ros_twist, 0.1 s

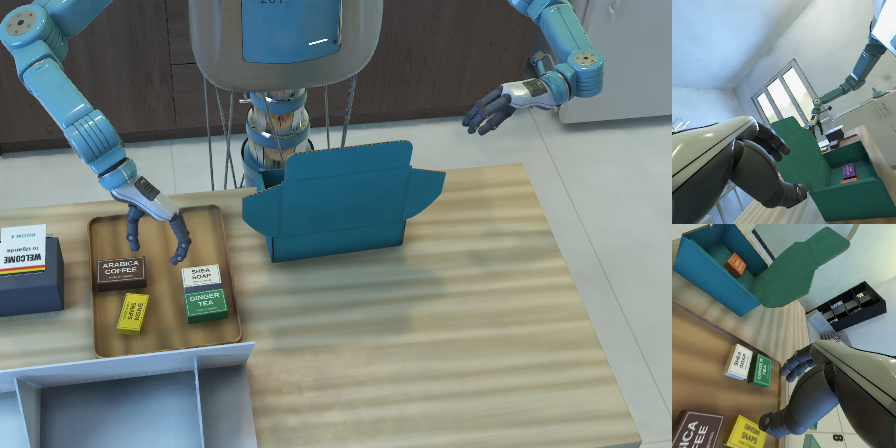R 567 -323 923, 24 -11 -97, 50 87 3, 60, tips 15 9 124, 21 84 125, 4 84 125. L 456 275 1008, 4 -71 -71, -38 64 -67, 47, tips 15 -15 125, 21 -78 126, 4 -78 125. Base. Camera 1735 -355 2222, -66 19 -73, 23 97 5

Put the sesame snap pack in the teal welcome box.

right_twist: {linear: {x: 0.114, y: -0.145, z: -0.095}, angular: {x: -0.17, y: -0.12, z: 0.67}}
right_gripper: {position: 0.060}
right_thumb: {thumb_x: 0.000, thumb_y: 0.000, thumb_z: 0.000}
right_index: {index_x: 0.000, index_y: 0.000, index_z: 0.000}
right_middle: {middle_x: 0.000, middle_y: 0.000, middle_z: 0.000}
left_twist: {linear: {x: 0.000, y: 0.000, z: 0.000}, angular: {x: 0.00, y: 0.00, z: 0.00}}
left_gripper: {position: 0.047}
left_thumb: {thumb_x: 0.000, thumb_y: 0.000, thumb_z: 0.000}
left_index: {index_x: 0.000, index_y: 0.000, index_z: 0.000}
left_middle: {middle_x: 0.000, middle_y: 0.000, middle_z: 0.000}
cmd_vel: {linear: {x: 0.000, y: 0.000}, angular: {z: 0.00}}
